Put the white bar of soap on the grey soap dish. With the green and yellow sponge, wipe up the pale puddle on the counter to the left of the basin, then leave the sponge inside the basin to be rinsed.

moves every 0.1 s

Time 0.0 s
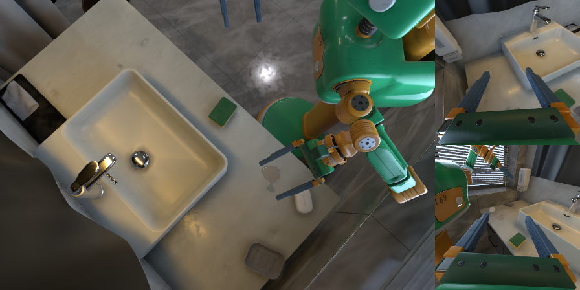C580 R516701375515517403401501485080e552714440 L530693263425556465458500591080e611688261

R501500500 L501500500
L502502494501496500500
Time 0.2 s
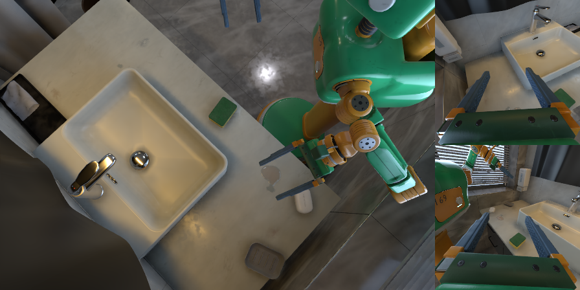C580 R516701375515517403401502485080e552714440 L530694263425556465457500590080e610688261

L503506484503491499500
L504511471505484499500
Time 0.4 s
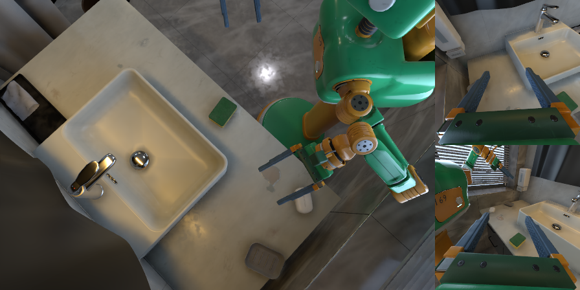C580 R516701375515517403401501485080e552714440 L530695258429558460449497586080e611688261

L505516461506477498500
L507522458507473498500
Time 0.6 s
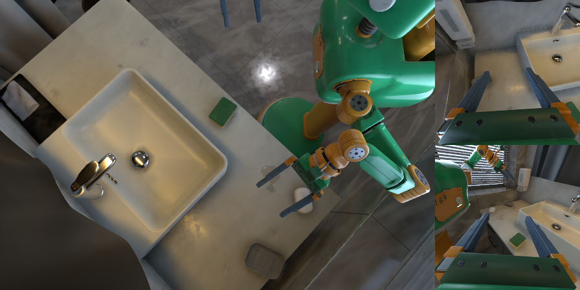C580 R516701375515517403401501485080e552714440 L531699250438561451435494576080e611687261

R501500501 L509529460508471498500
L512535466508470498500
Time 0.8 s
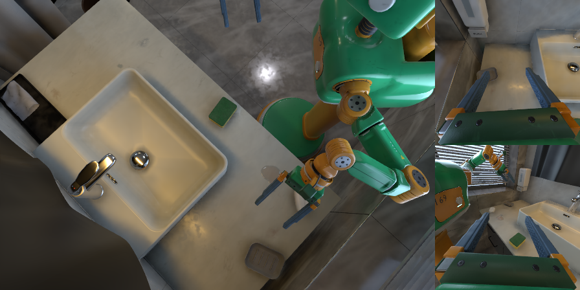C580 R516701375515517403401501485080e552714440 L532707241450566443420491559080e609685261

L515539473508470497500
L518544482507471497500
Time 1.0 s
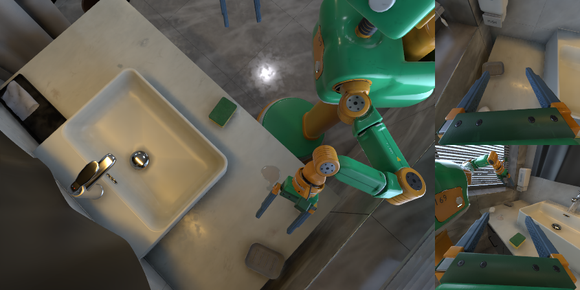C580 R516701375515517403401501485080e552714440 L535716236465570438409489540080e606684260

L521548491507471497500
L525549501508471497500
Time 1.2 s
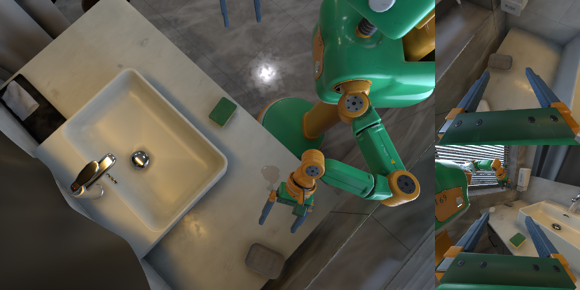C580 R516701375515517403401501485080e552714440 L540727234480574436402490519080e603684259

L529547510508472497500
L531544517508474498500
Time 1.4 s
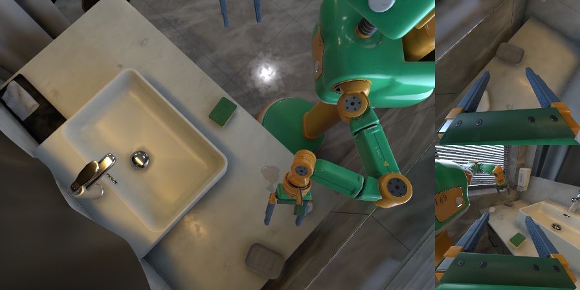C580 R516701375515517403401502485080e552714440 L546737237494578438400491498080e599685257

L532541523508475498500
L533537528508476497500
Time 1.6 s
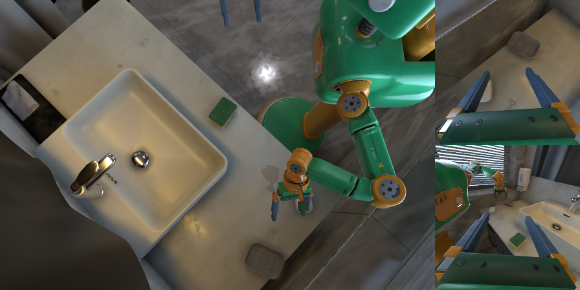C580 R516701375515517403401501485080e552714440 L553746242505581442402492480080e597686257

L534533532508476497500
L532528533507477498500
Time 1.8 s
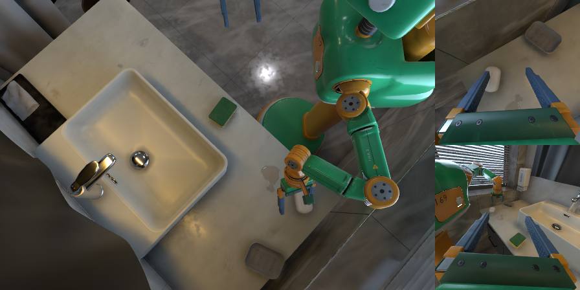C580 R516701375515517403401502485080e552714440 L560753249516584448407495463080e594687256

L529523531506480498500
L522517524505485498500
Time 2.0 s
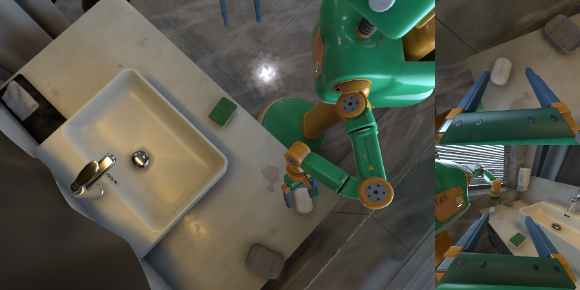C580 R516701375515517403401501485080e552714440 L566757255524585454413497451080e592688256

L513510516504490499500
L507505509503495499500
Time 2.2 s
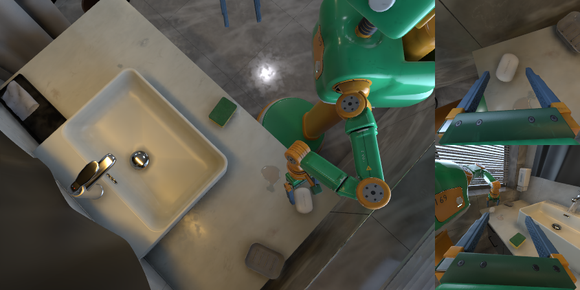C580 R516701375515517403401501485080e552714440 L568759257527586457416499445080e591689256

hold
hold
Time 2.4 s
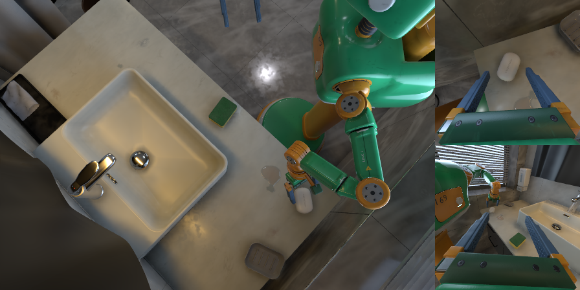C580 R516701375515517403401501485080e552714440 L568759258528586458417500445080e591689256

L501501500
L504509495
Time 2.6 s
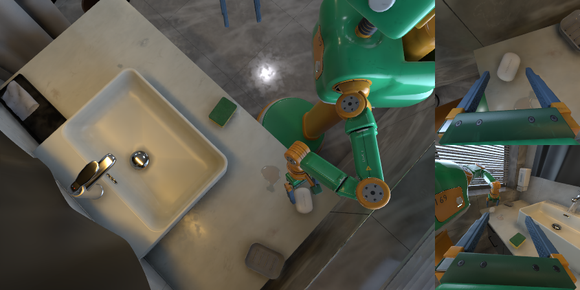C580 R516701375515517403401501485080e552714440 L568760257528586458417500445080e591689256

L507517489
L507522487
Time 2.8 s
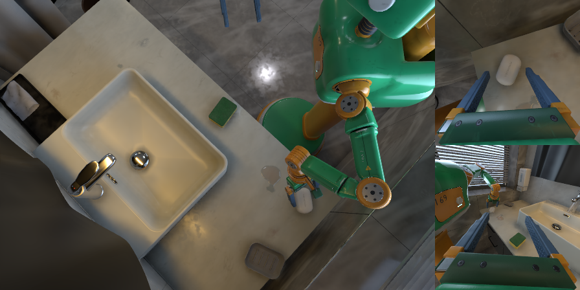C580 R516701375515517403401501485080e552714440 L570765255528586458417501445080e592689256

L506524489500500501500
L504521494
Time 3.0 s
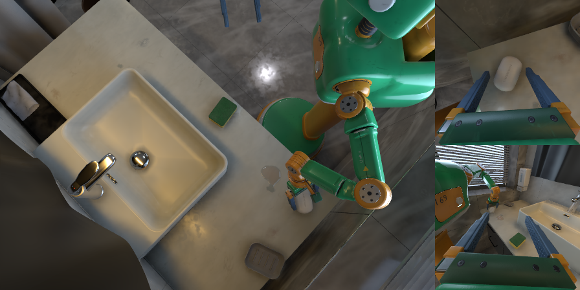C580 R516701375515517403401501485080e552714440 L571770252528586458417500445080e591689256

L502515498
L501508500
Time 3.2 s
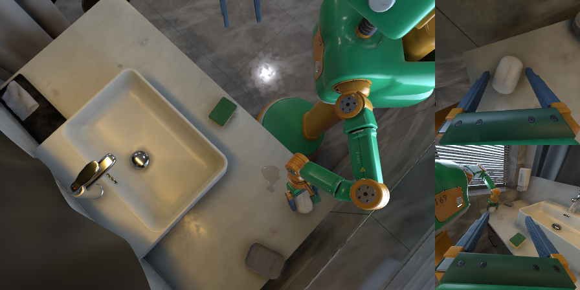C580 R516701375515517403401502485080e552714440 L571773252528586458417500445080e590690255

hold
hold
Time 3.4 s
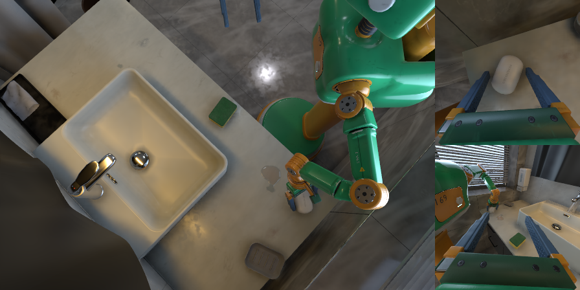C580 R516701375515517403401501485080e552714440 L571773252528587458417500445080e590690255

hold
hold
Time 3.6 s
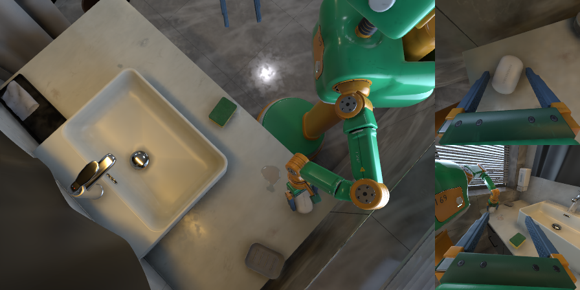C580 R516701375515517403401501485080e552714440 L571773252528587458417500445080e590690255

L501500500500500500460
L501500501500500500460
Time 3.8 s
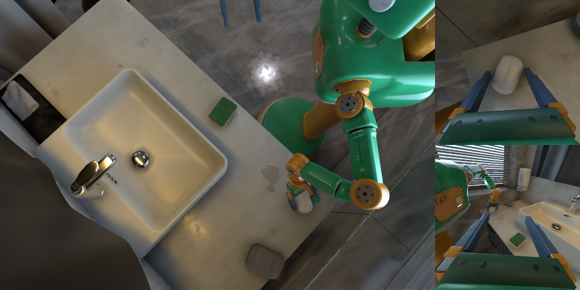C580 R516701375515517403401502485080e552714440 L571773252528587458417500445065e590690255

L501500501500500500460
L500500500500500500460
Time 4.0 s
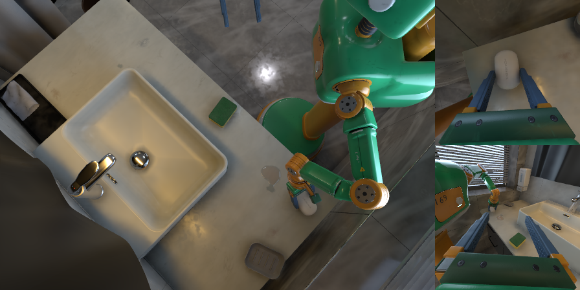C580 R516701375515517403401502485080e552714440 L571773252528587459417500445054e590690255

L501499500500500500490
L501499501500500500490
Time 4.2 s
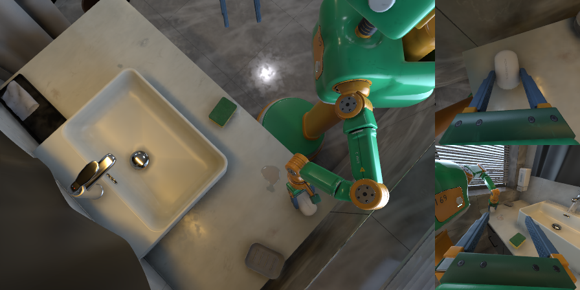C580 R516701375515517403401502485080e552714440 L571773252528587459417500445054e590690255

L501498501500500500490
L499490499
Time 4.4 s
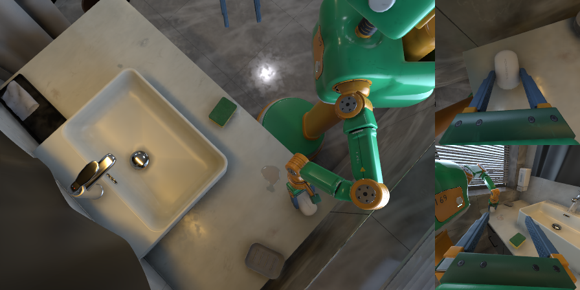C580 R516701375515517403401502485080e552714440 L571772252528587459417500445054e590690255

L497481497
L492474492499500501500e510497502
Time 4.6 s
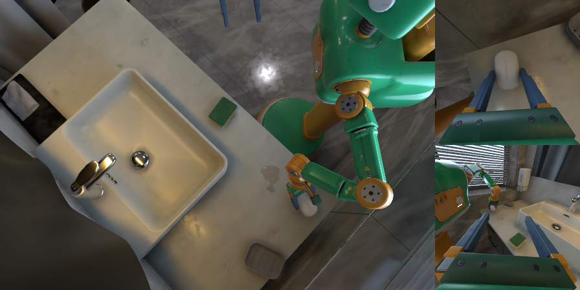C580 R516701375515517403401502485080e552714440 L570767251527587459417500445054e592688256

L487473484
L480481473499499502500
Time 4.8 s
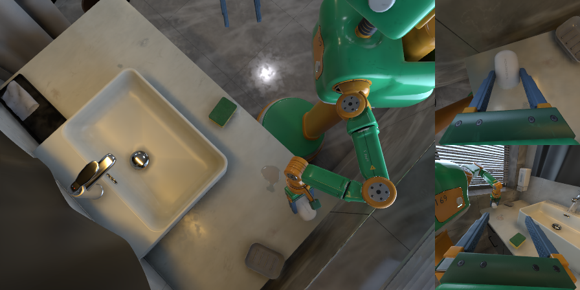C580 R516701375515517403401501485080e552714440 L566762247527587459417499444054e595688256

L476490464498499502500
L473496459497500503500
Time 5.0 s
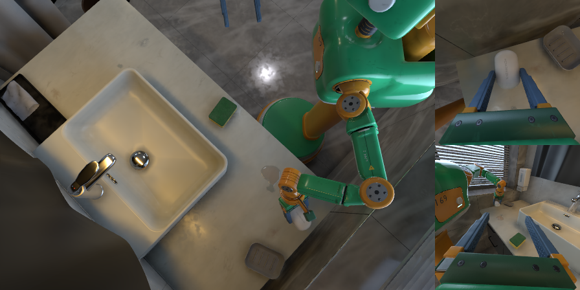C580 R516701375515517403401501485080e552714440 L561761238527587459418498443054e593689256

L471499457497500504500
L471500458496500504500
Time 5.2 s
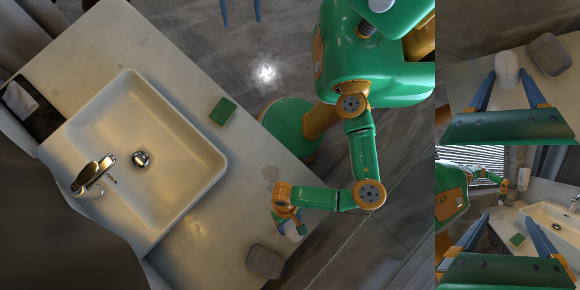C580 R516701375515517403401502485080e552714440 L554761229526587458418496443054e589691255

L472499458496501504500
L472499458496501504500
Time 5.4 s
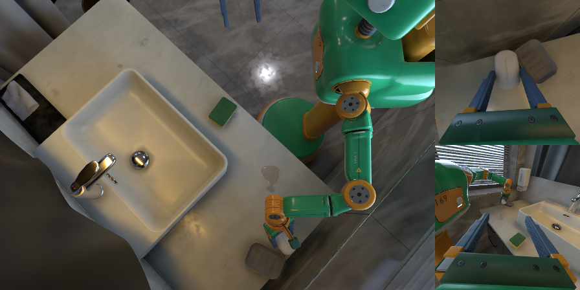C580 R516701375515517403401502485080e552714440 L548761220524587457418494443054e584693255

L472499459496500504500
L474499463496500504500
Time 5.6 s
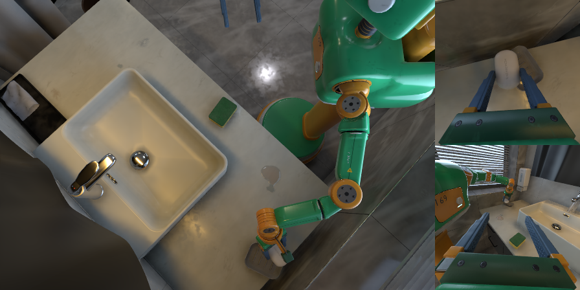C580 R516701375515517403401501485080e552714440 L542761211523587456419492442054e578697256

L479499469
L486499478497501502500
